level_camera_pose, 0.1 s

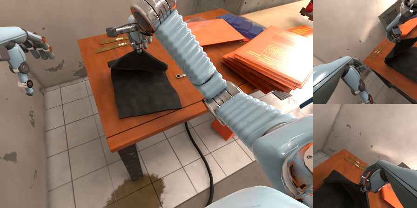R -65 307 493, -1 100 2, -26 -2 97, 0, tips 15 77 125, 25 89 126, 6 91 126, -11 90 122, -28 93 106. L -293 254 306, 0 100 0, 13 0 -99, 108, tips 16 -23 126, 25 -155 127, 7 -155 127, -11 -156 122, -28 -156 103. Camera 476, 0 79 62, 100 0 0
R484577373499600502474498597000t500500500i500500500m500500500r500500500l500500500 L427564327500600500513500401108t500500500i500500500m500500500r500500500l500500500

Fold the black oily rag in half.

R486584362500600500475500597000t503516493i497491496m499495498
